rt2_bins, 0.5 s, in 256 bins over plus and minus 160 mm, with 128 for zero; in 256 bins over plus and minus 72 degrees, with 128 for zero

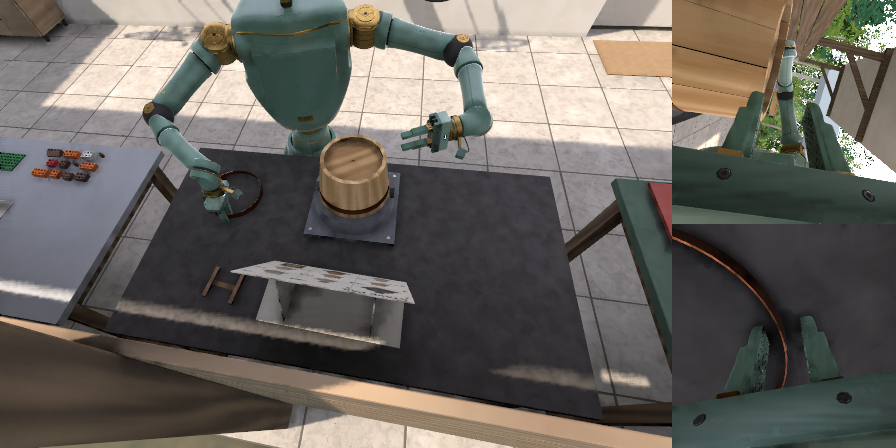R 532 -305 16, 11 -2 -99, 98 -16 11, 30. L 523 299 266, 9 -99 -11, 1 -11 99, 36. Base. Camera 1195 76 943, -53 0 -85, 10 99 -6

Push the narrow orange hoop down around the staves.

0 128 127 127 128 128 127 255 128 128 128 128 128 128 172 128 128 128
